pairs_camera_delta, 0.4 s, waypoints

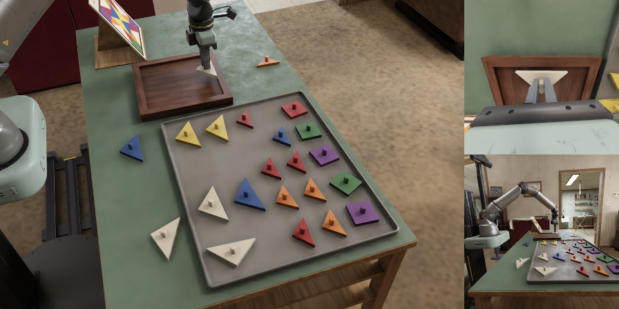R -78 -271 1305, 5 71 70, 34 65 -68, 11. Base. Camera 800, -5 -70 -71

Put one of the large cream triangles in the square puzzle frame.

position x=+1 y=+8 z=+9 rotation rx=+0.1 ry=+0.0 rz=-0.1 grip=-11
